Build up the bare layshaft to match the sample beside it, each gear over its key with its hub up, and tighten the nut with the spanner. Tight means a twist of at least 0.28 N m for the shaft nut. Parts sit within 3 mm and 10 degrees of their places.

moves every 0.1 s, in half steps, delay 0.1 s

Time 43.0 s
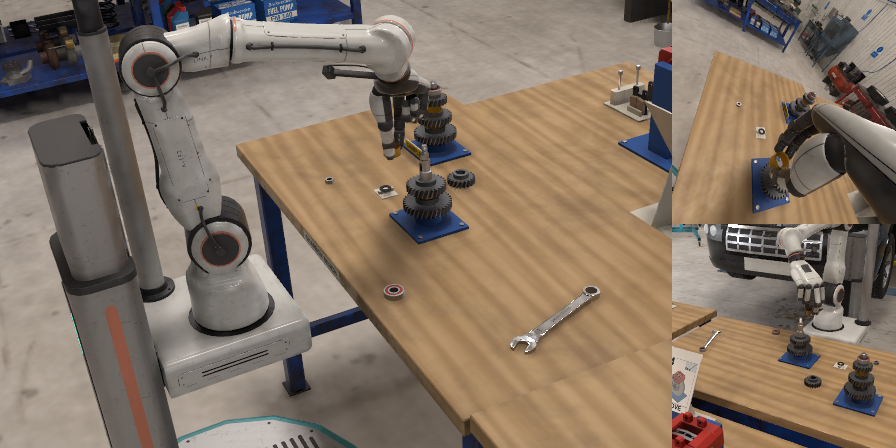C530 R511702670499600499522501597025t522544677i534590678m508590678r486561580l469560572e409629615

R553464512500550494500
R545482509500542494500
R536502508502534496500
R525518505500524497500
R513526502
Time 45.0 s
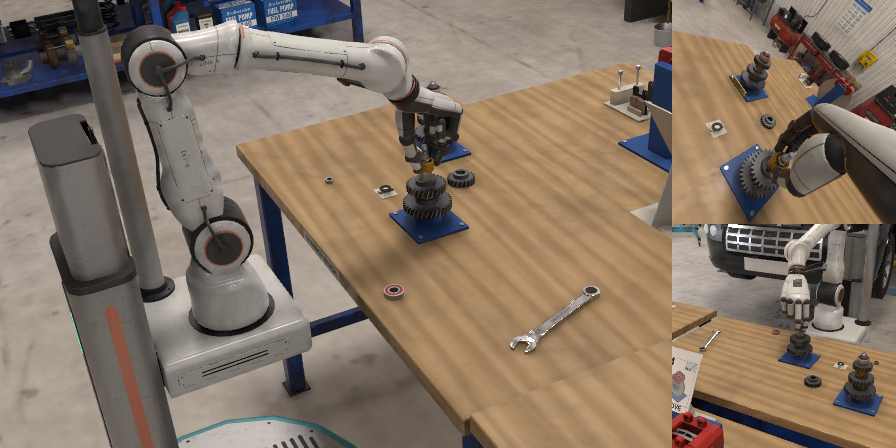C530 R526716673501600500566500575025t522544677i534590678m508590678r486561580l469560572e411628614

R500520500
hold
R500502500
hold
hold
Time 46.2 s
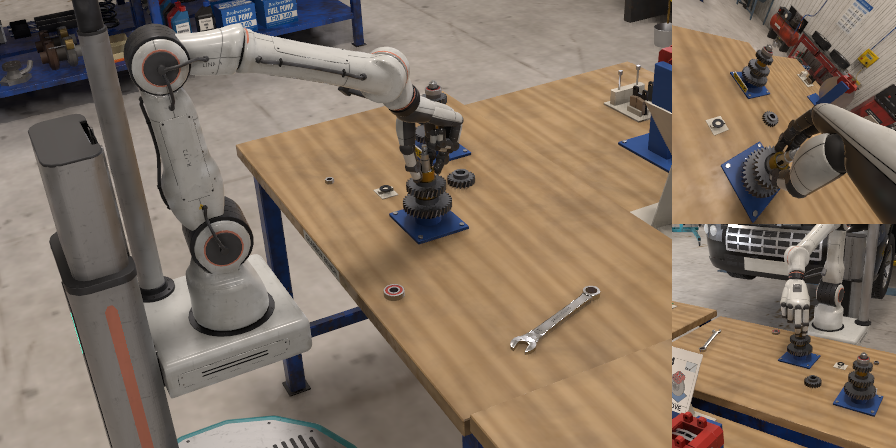C530 R526719673501600500566500575030t522541677i534592678m508592678r486561580l469560572e412628614

R500444500t499487499i500513500m500512499r500496505l500498504
R501424502t499484499i500516500m500515499r500498508l501497508
R505414509t499488500i500512500m501513500r500499505l500499505
R524434546498502501500r500500503
R544472584498504501500r500500503l500500502
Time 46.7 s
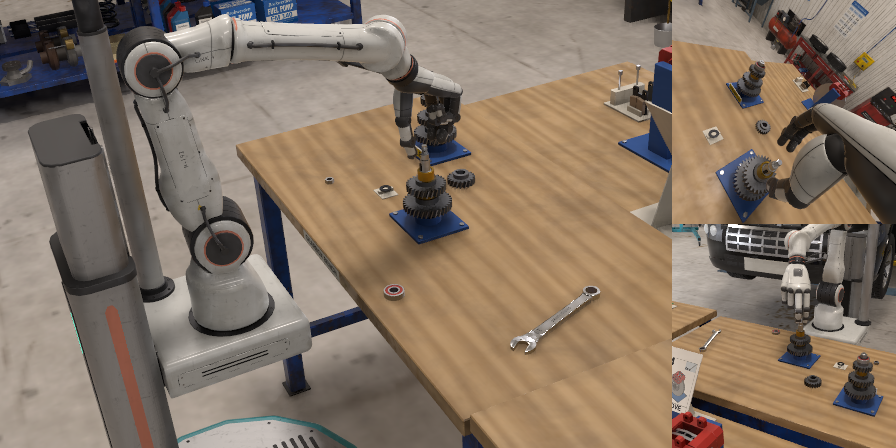C530 R526702674501600500566499575066t521523676i534611678m509610678r486558588l469556580e409629613

R553524597498506501500r500501504l501500502
R551560591r500500503l501500502
R545584582503504500500r500500503l501500502
R540590574504506499500r500499502l500500502
R538592571
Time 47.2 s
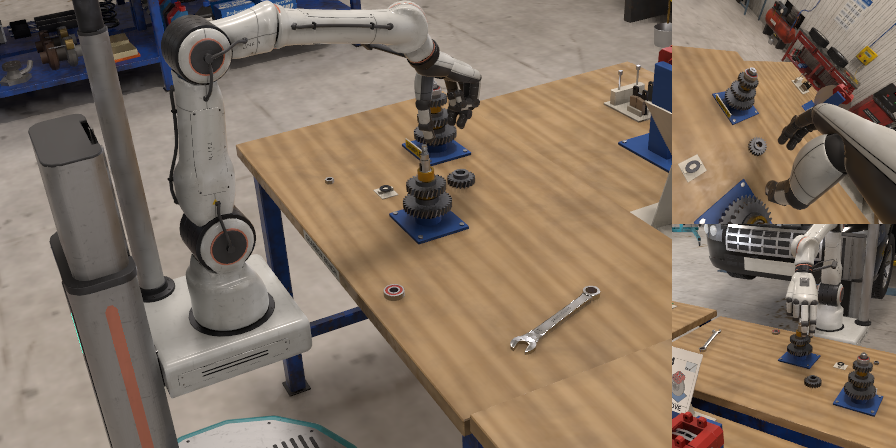C530 R539709697499600498569502572071t521520676i534612678m509613678r486558592l470556583e430628622

R534588569505504496500
R530578559503504497500l501499501
R523564544503504497500
R512548526
R505534512
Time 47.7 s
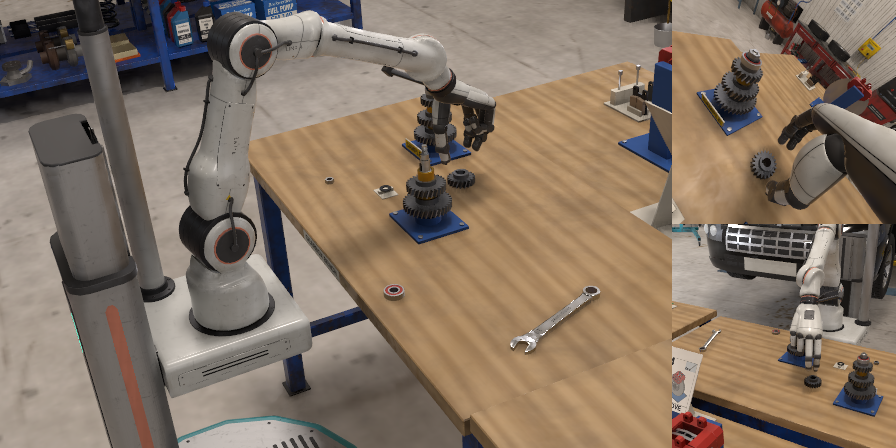C530 R548731713499600498572502569071t521520676i534613678m509613678r486557594l470555585e447632634

R501518502
hold
hold
hold
R499498498
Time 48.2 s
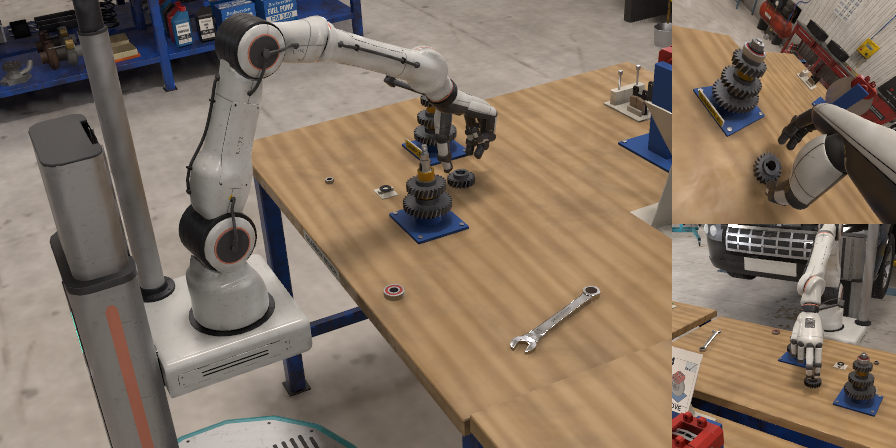C530 R549736715500600500572501569071t521520676i534613678m509613678r486557594l470555585e449633635

hold
hold
R497496497
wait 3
R499518498
R497536500
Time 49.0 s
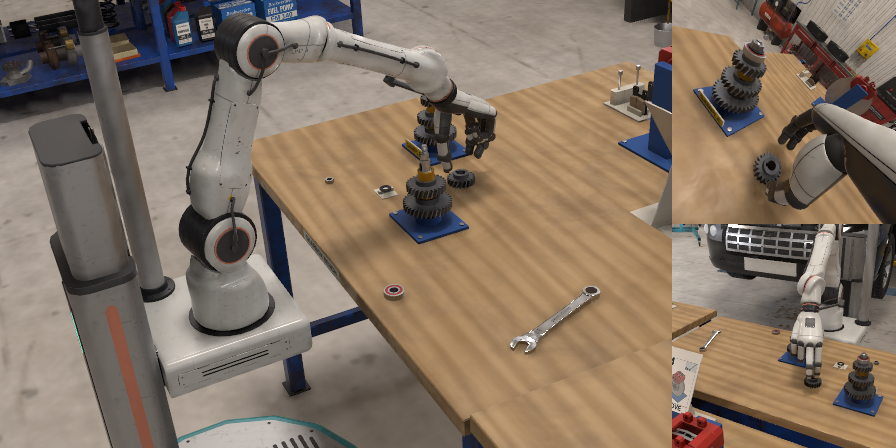C530 R549736715500600500572500569071t521520676i534613678m509613678r486557594l470555585e449633635

R497542500
R500538500
R499532498
R499520498
hold
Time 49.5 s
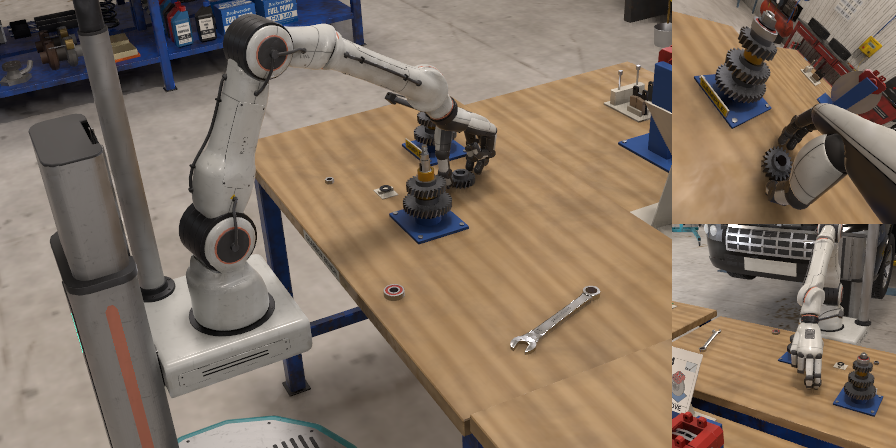C530 R549747715500600500572501569071t521520676i534613678m509613678r486557594l470555585e452635637

hold
R497498497
hold
R499498498t500503500i500497500m500497500
Rt500505500i500495500m500495500
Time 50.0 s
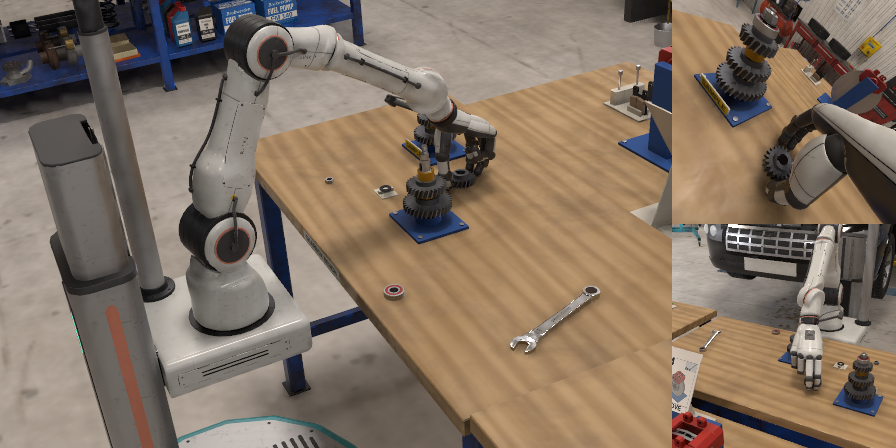C530 R549747715500600500572500569071t521521676i534612678m509613678r486557594l470555585e452635638

Ri500495500m500495500
Rt500504500i500495500m500495500
Rt500504500i500495500m500495500
Ri500495500m500495500
Rt500499500i499500500m500499500
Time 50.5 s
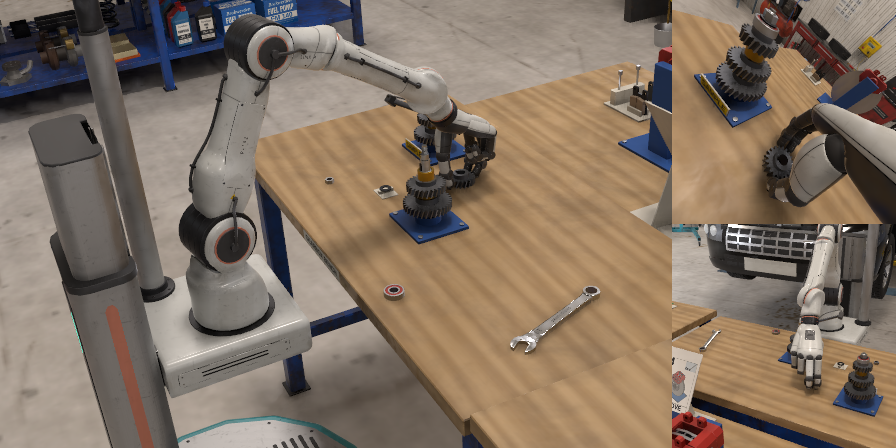C530 R549747715500600500572500569057t521526677i534604678m509605678r486557594l470555585e452635638

Rt501514498i499494499m500493498r500501498l500501498
Rt502530494i498487498m499487496r500500496l500500496
Rt503540490i498481496m499482494r500500496l501500496
Rm499482494r500500496l501501496
Rt504540489i498478495m500479494r500500496l501501496
Rr500501496
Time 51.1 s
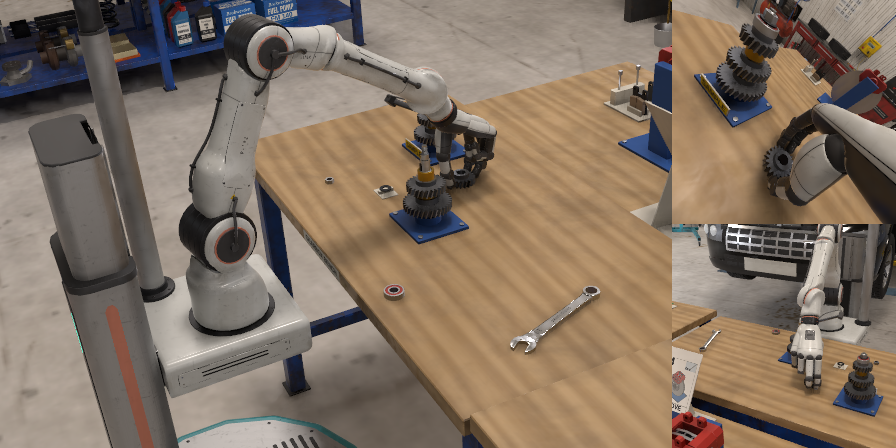C530 R549747715500600500572500569053t521529676i534604678m508604678r486557588l471556579e452635638

Rr500501496l500501497
Ri498479495r500501496l500501497
hold
Rr499501497l500501497
R499494498
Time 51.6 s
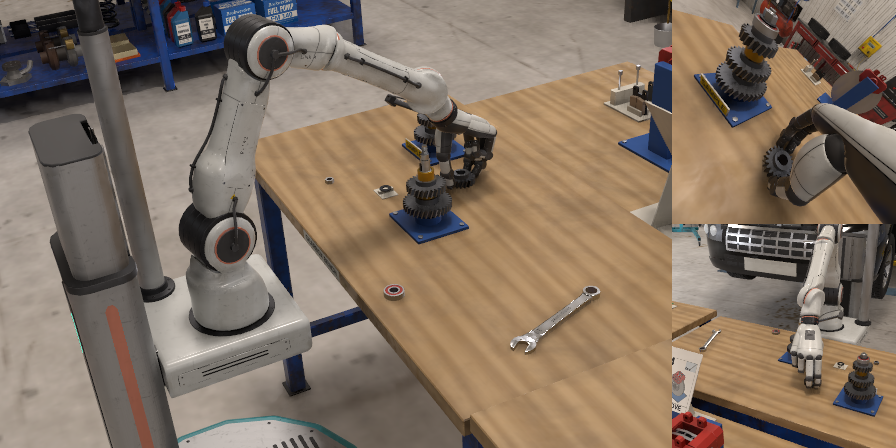C530 R549747715500600500572500569053t521528677i535603678m509603678r486558583l470557575e452635638

R497480497r499502498
R496458493502498499500r500502498l500501499
R491436481502490499500
R484424466500480500500
R474416449498470501500
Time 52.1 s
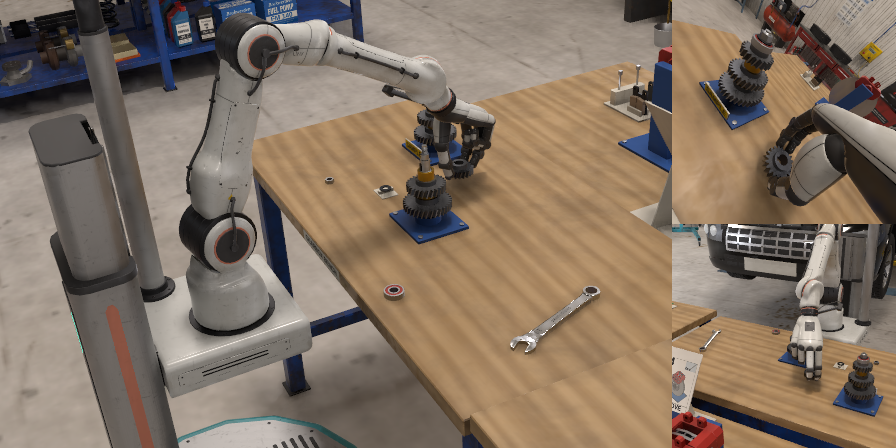C530 R547738713500600500569500573053t521528677i535603678m509603678r486560580l469559572e449633635

R466410437498462501500
R465402432500460500500
R465398432500460503500
R465398432498460504500
R465398430498458504500
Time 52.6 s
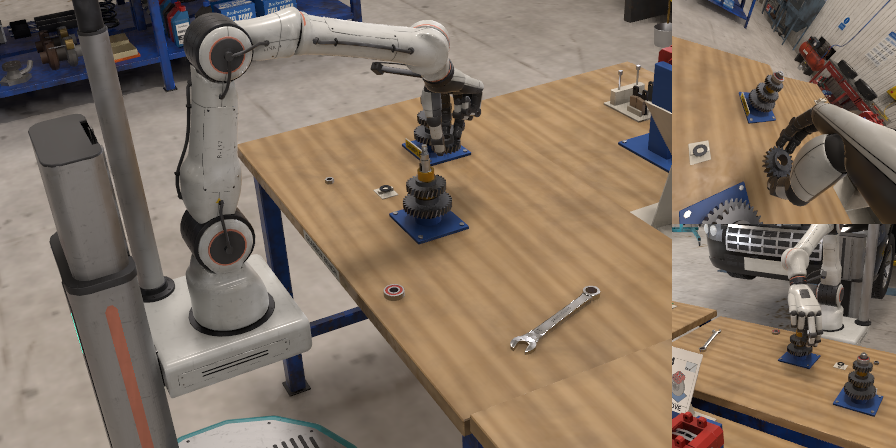C530 R538713696502600500539499592053t521528677i535603678m509603678r486560580l469559572e437629624

R464414428498458504500
R462436427498458504500
R464466431498460504500
R470492441497466505500
R479510457497474505500
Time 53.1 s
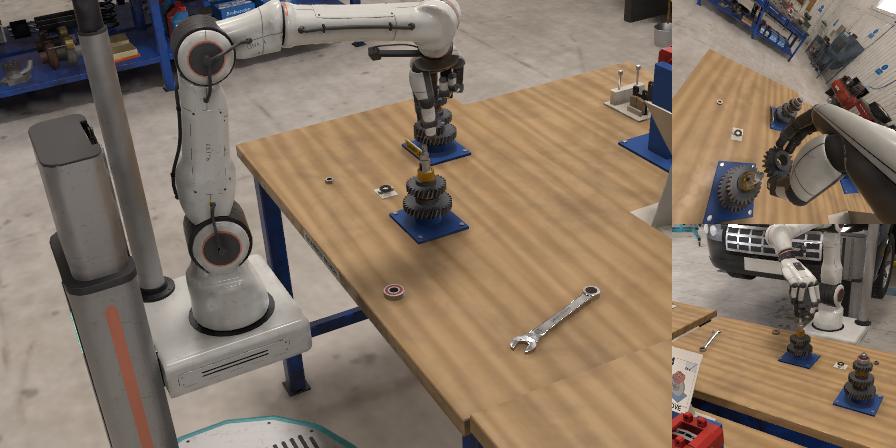C530 R529697678503600501502499600053t521528677i535603678m509603678r486560580l469559572e431628620

R488512474497484505500t505541488i496480495r499501499
R492506488
hold
hold
R499498498
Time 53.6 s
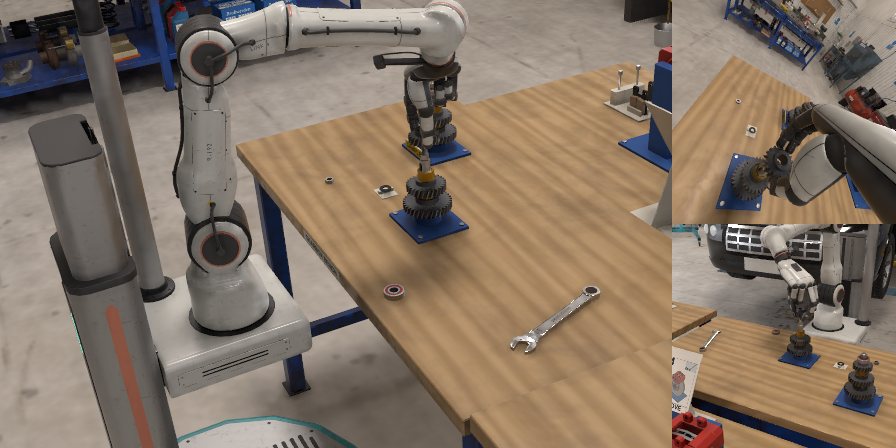C530 R526699674501600500492500600053t521529677i534603678m509603678r485561579l469559572e432628620

hold
hold
R499516498
R499536498500504500500
R499546498
R499540498
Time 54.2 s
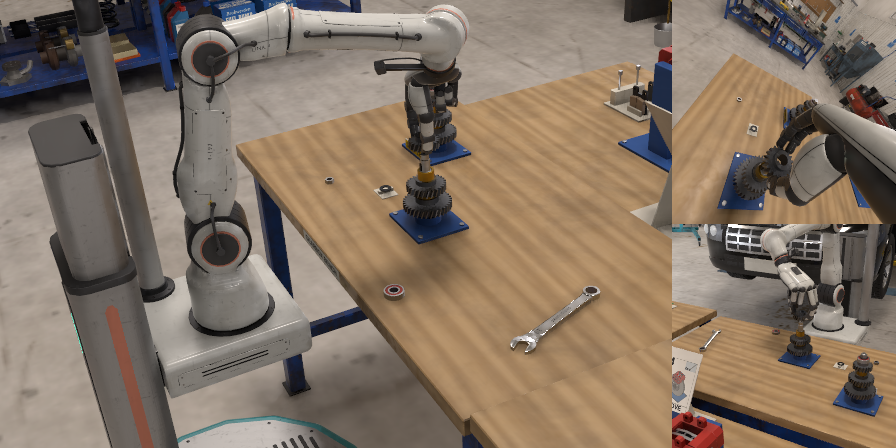C530 R526703673500600499493501600053t521529677i534603678m509603678r485561579l469559572e433628620

R499534498
R499528498
R499524498
R499520498
R499510498
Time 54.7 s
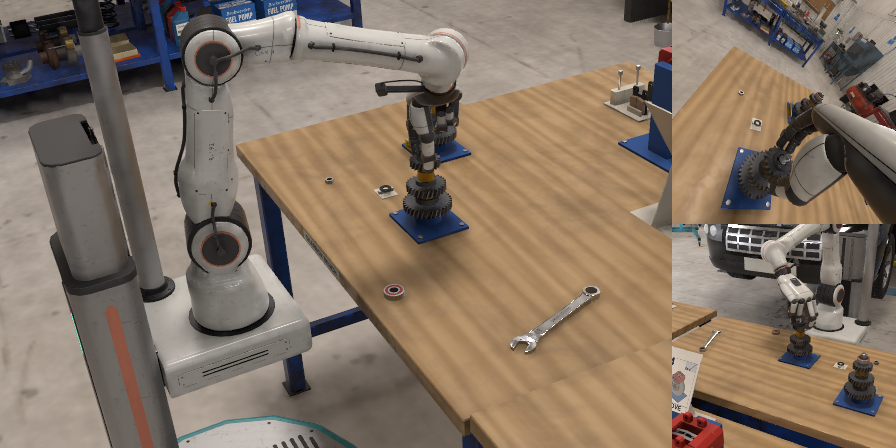C530 R526713673500600500494500600053t521529677i534603678m509603678r485561579l469559572e434628620

hold
hold
hold
R499500498t503531493i498484497m500485496
R499502498t501511498i499495499m500495498
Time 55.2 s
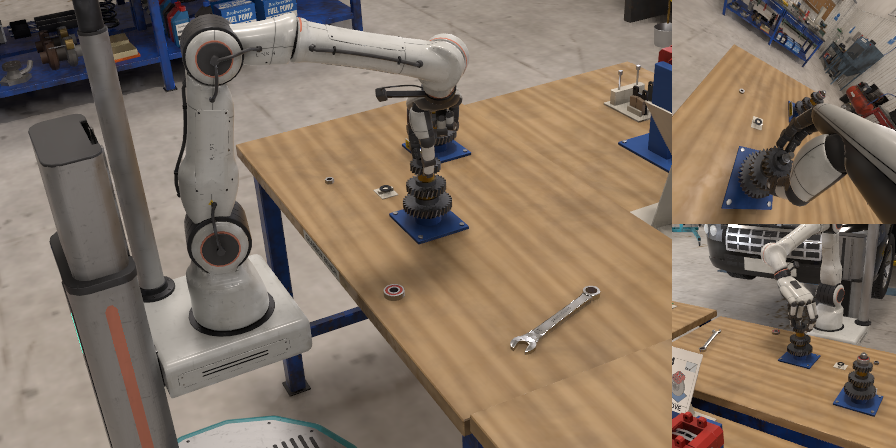C530 R526715673500600500494500600053t521529677i534603678m509603678r485561579l469559572e434628620

Rt500499500i500501500m500501500
R499498498t500499500i500501500m500501500
R499490498t500499500i500501500m500501500
R499478498t500498500i500502500m500502500
R499462498t500495500i499505500m500505500r500499502l500499502
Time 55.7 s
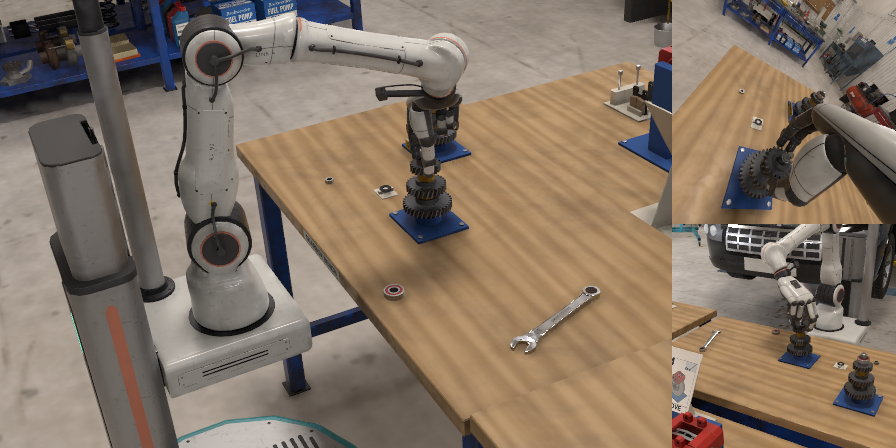C530 R526714673500600500494500600058t521526677i535606678m509606678r485561579l469559572e434628620

R499452498t500495500i499506500m500506500
R499442498t500497500i499503500m500504500r500498508l501497507
R499438498i500501500r500498506l501498504
R499448498t500501500r500499504l501498507
R500464500r500500503l501499506
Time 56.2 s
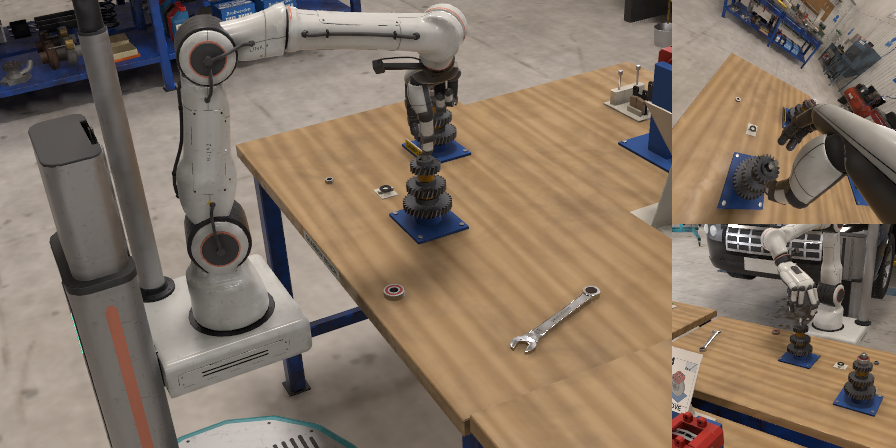C530 R526700673501600500494500600069t521521677i534611678m509611678r486558587l469556578e432628620

R500482500r500500503
Rr500500503
Rr500500503l500500501
Rr500500503
Rm500499499
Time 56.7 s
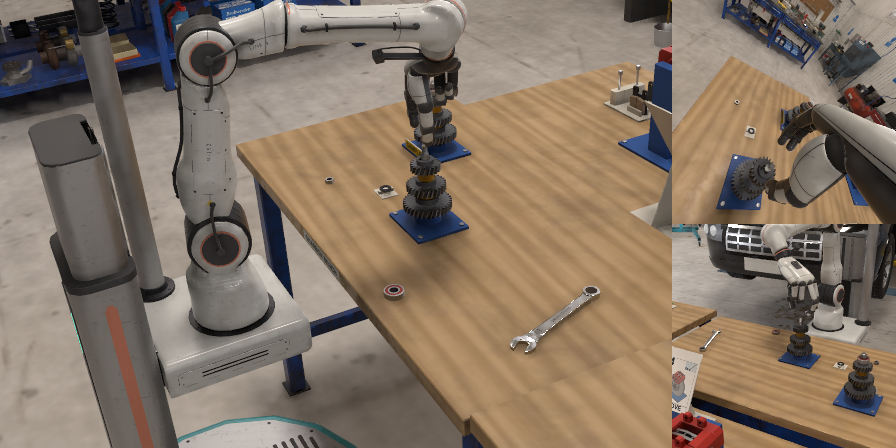C530 R526697673500600500494500600067t521522677i534611678m509611678r486558592l470555584e432628620

Rt500496501i499506501m500493497
Rt500485502i496518502m498471482
Rt500473501i493524501m498460460
Rt500472498i492527497m500463442r500499501
Rt500479496i492519496m501483452
Ri497510497m501495474
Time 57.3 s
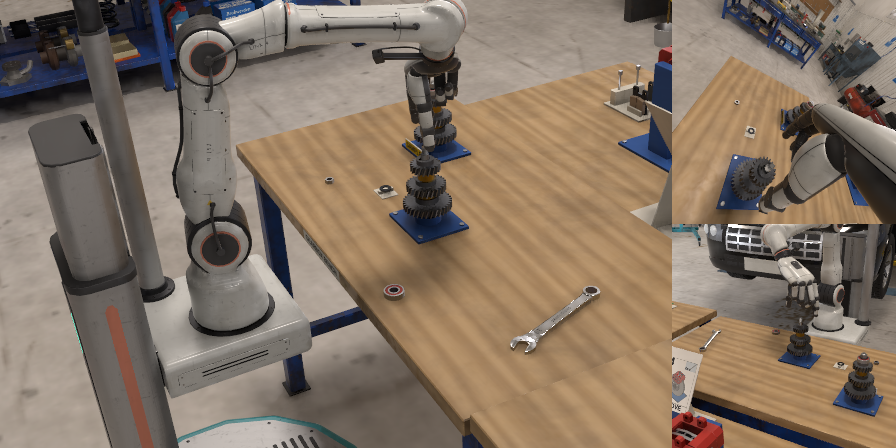C530 R526697673500600500494500600086t521495678i527638679m507567633r486557593l469555584e432628620

Ri497503499m501499490
hold
Ri499500500
hold
R497500497t500508502i500497501
R494508484t500514502i500492502
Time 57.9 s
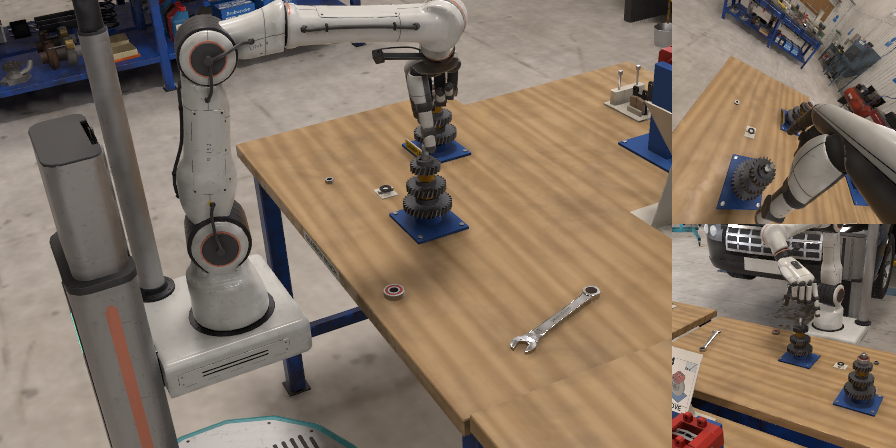C530 R526697673500600500494500600099t521484675i522648676m509561605r486557594l469555584e432628620

R489518467500504500500t500516501i500489502
R482528449500506500500t500511500i500488501
R477538435500508500500t500509500i500489500
R474546422500508500500t500511500i500490500
R472552410500510500500t500511500i500490500
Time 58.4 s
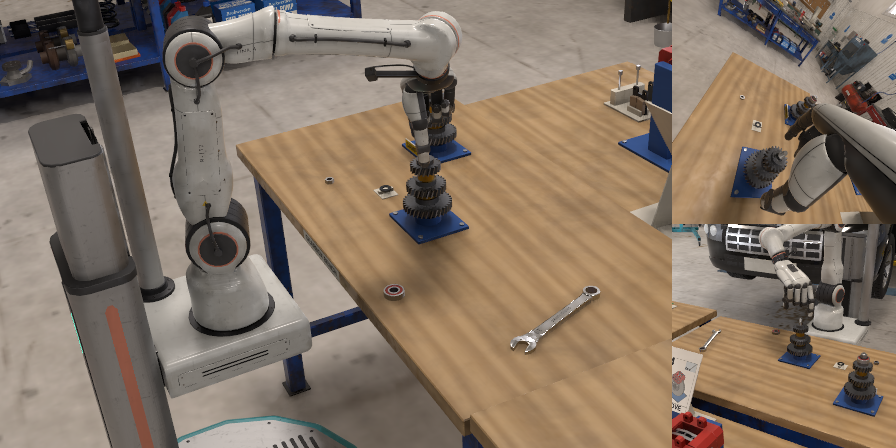C530 R523703663501600500498500600071t521504677i522632679m509561605r486557594l469555584e426628618

R471554406498510501500t500510500i500490500
R470556404497510503500t500508499i499490499
R468560406496510501500t500508495i499490497
R469562407496510501500t500508489i500488488
R471564409496510501500t501509483i502488481
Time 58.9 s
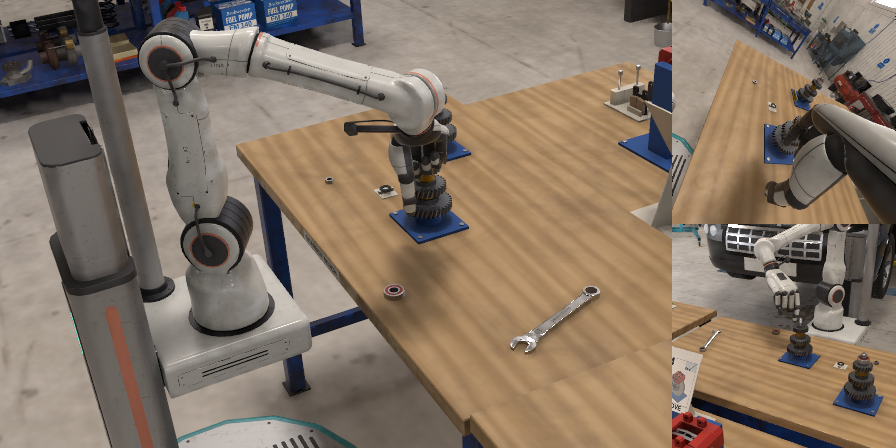C530 R514718638501600501508499600046t521521675i521614677m509561605r486557594l469555584e418628619

R472566410497510503500t500504491i500496491
R473568417497510503500t501504491i501498493
R475566426496508501500t501503496i501498495
R480558438496506501500t501502496i501499496
R486550454496504501500t500500499i500501500
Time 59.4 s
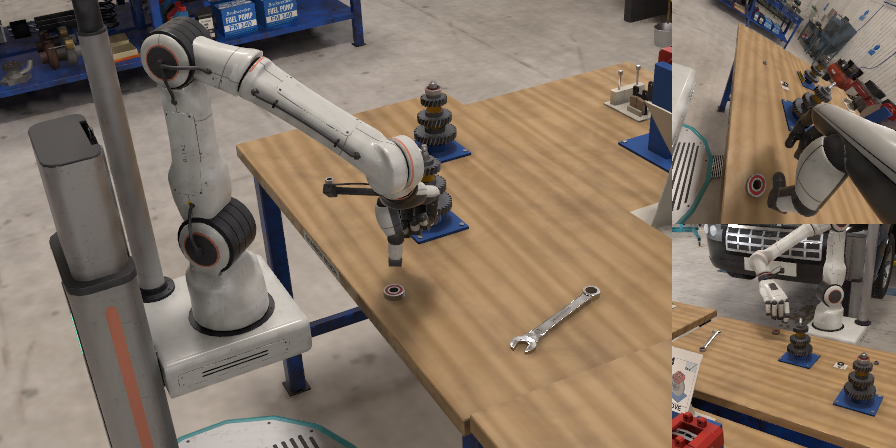C530 R507736615501600501517499598029t523531658i523602658m509561605r486557594l469555584e421628619

R493540471496502501500t501499500
R497530487t500499500
R499514496497500500500
R500504500t499500500
hold
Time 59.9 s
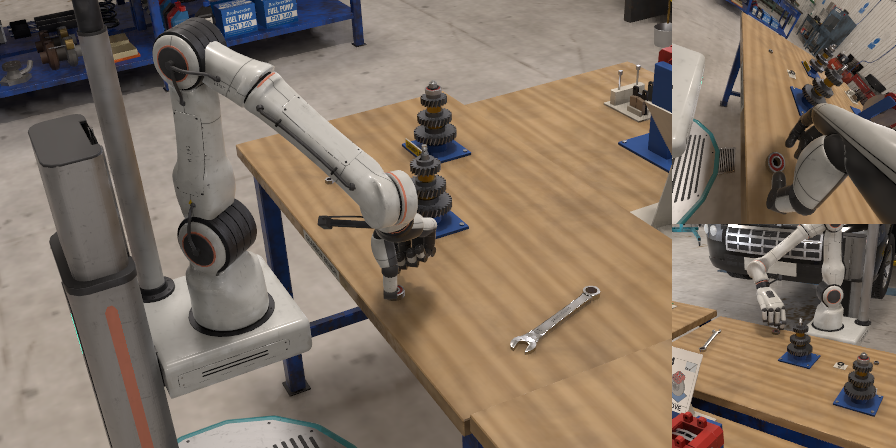C530 R505746608500600500520500598030t523530657i523603658m509561605r486557594l469555584e426628616

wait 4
R498500501
hold
hold
R500500500
hold
R500506500
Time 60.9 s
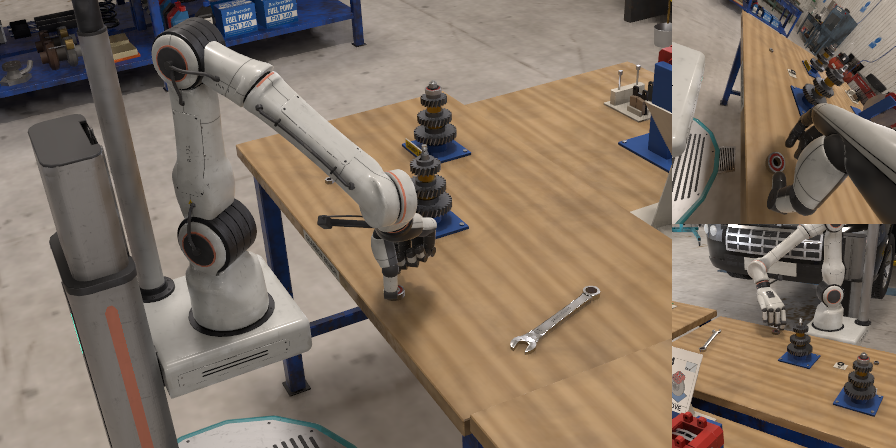C530 R505746608500600499520500598030t523530657i523603658m509561605r486557594l469555584e426628616

R500518500
R498524501
R498524501
R498520501
R500516500
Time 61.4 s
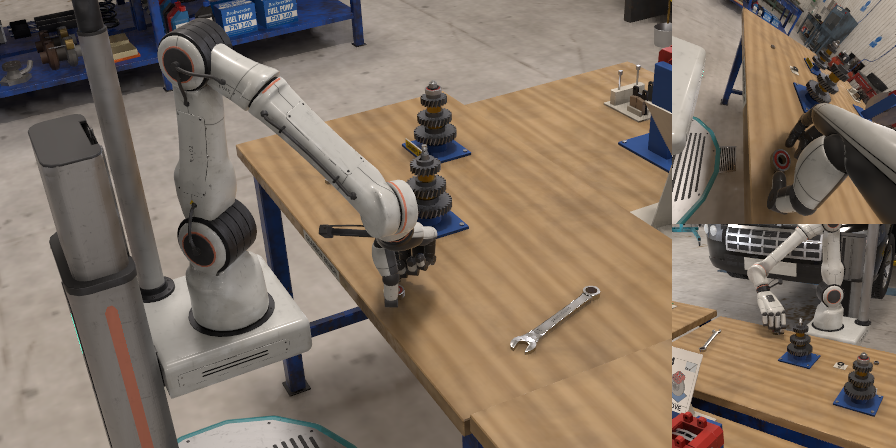C530 R504751608500600500520500598030t523530657i523603658m509561605r486557594l469555584e429628615

R500510500
hold
hold
Rt501505498i501495499
hold
hold
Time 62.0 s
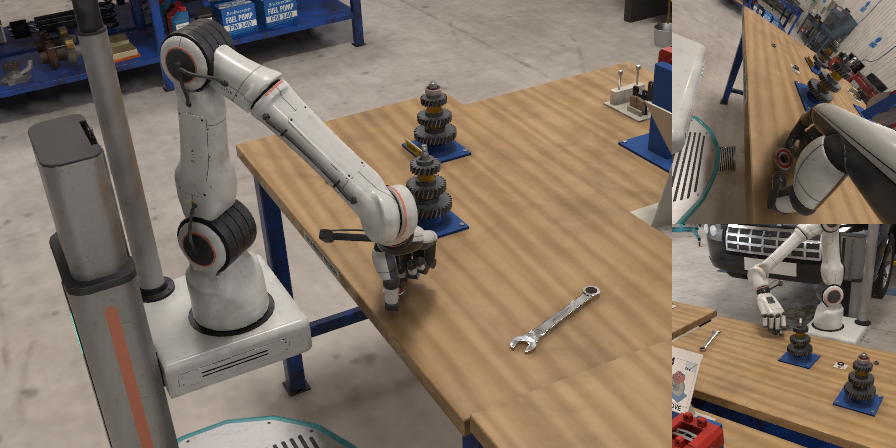C530 R505753608500600500520500598028t523532656i523601657m509561605r486557594l469555584e430628614

Ri500495500
Ri500495500
Rt501504500i501495500
Rt501505500i501495500
Rt500501500i500499500
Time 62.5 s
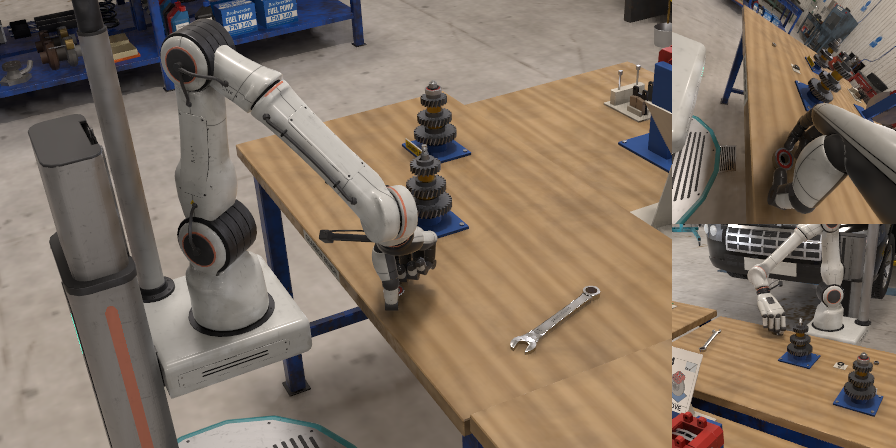C530 R505753608500600500520500598019t524536655i524593657m509561605r486557594l469555584e430628614

Rt500502498i500497498m500501499r500500498l501500499
R500498500t500505497i500495497m500500496r500500496l501501496
R500490500t501507498i501493497m500500495r500500496
R500484500i501494498m500500495r500500496l501501496
R500482500t501507499i501493498m500500495r500500496l501501497
R500478500m500500496r500501496l501501497
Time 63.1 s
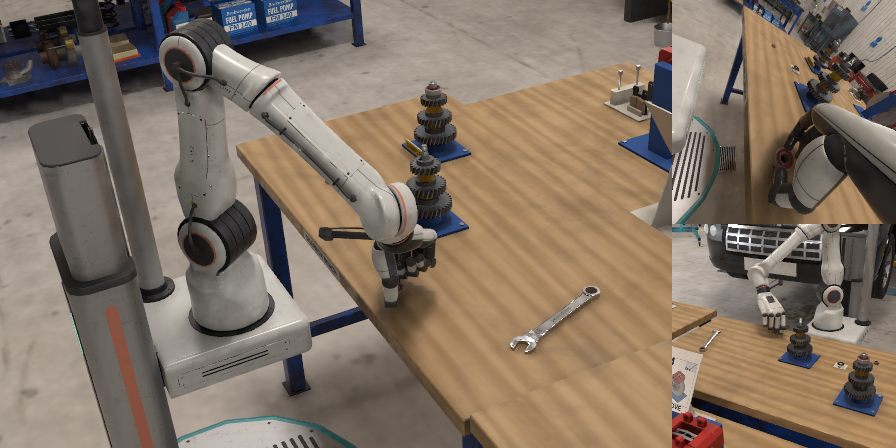C530 R504752608500600499520500598018t524537654i524592656m509562600r486557589l470556580e429628615

R500476500m500500496r500501496l500501497
R500480500m500500496r500501496l500501497
R500490500m500500496r500501496l500501497
Rm500501496r500501496l500501497
hold
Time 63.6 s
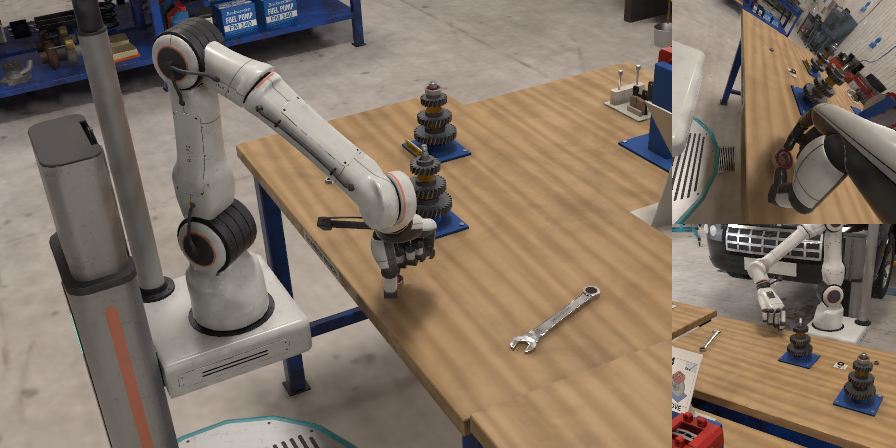C530 R505747608501600499520501598018t524537655i524592656m509562593r486558583l470558575e426628616

Rm500502498r499502498l500501499
R504490505
R509476511501502502500
R518464527500504500500
R531462545500504500500
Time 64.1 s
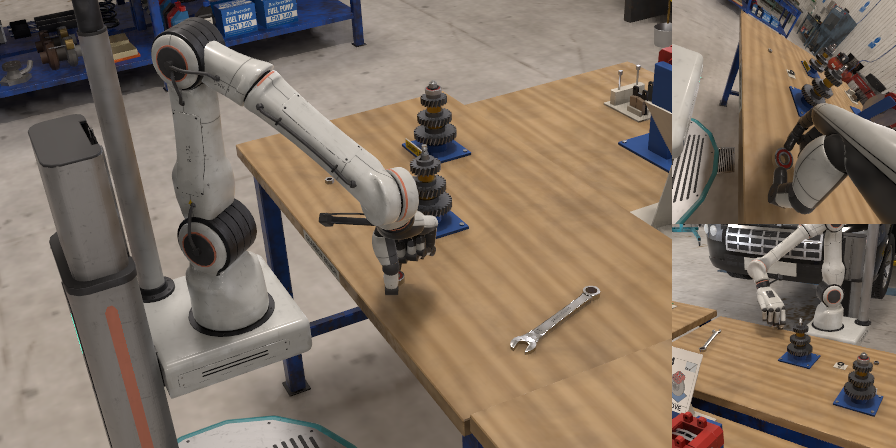C530 R506744609500600500520500598019t524537655i524592656m509564589r486560580l469560573e425628617

R545458564500506500500
R554452575502508499500
R558444585502508499500
R560440591502510499500
R557436593503510497500
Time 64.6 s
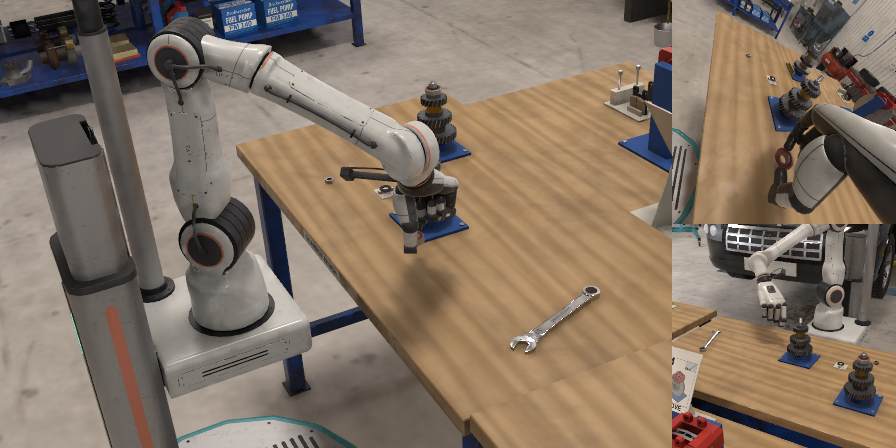C530 R518732627499600499526501597019t524537655i524592656m509564589r485560580l469560573e423628618

R548432594503510497500
R535426594502512496500
R522420598503512495500
R505422591505512496500
R491428587503512497500
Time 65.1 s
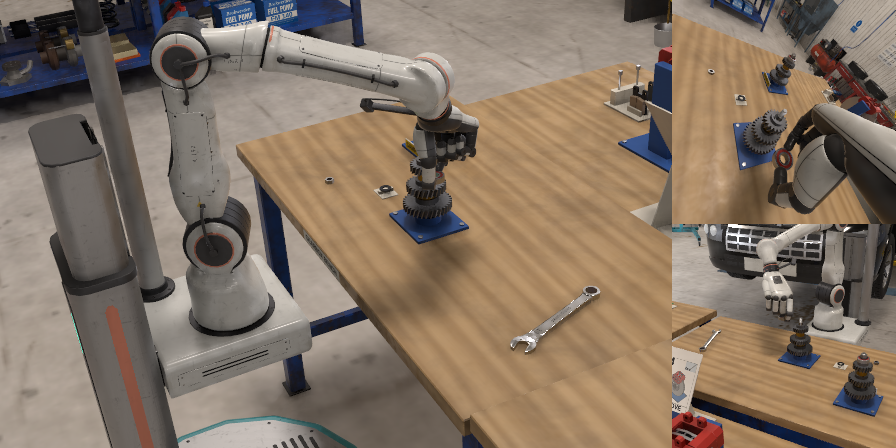C530 R530714653499600498536502593019t524537655i524592656m509564589r485560580l469560573e422628618

R485444577503510497500
R484468567503508497500
R487494549504506499500
R493516525
R497520505502502499500
